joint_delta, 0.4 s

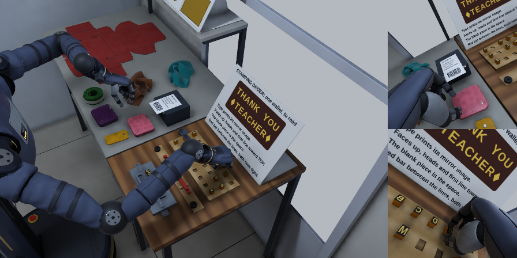R joints 58 34 -49 70 44 -57 19, 731 -255 35, 13 2 -99, 98 13 13, 3, tips 15 32 124, 16 58 125, 6 43 73, -10 40 64, -21 39 58. L joints 74 42 -68 129 50 -92 90, 483 92 142, 3 -24 -97, -99 -13 0, 11, tips 15 -28 124, 15 -65 125, 6 -44 74, -10 -40 66, -22 -39 59. Torso joints 630. Camera 346 -934 1061, 26 63 -73, 92 -38 0

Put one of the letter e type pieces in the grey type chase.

R505532513575506448526497t501512496i502490496m500500496r500500497l500501497 L500499500501500499501501t500500500i500499500m500500500r500500500l500500500
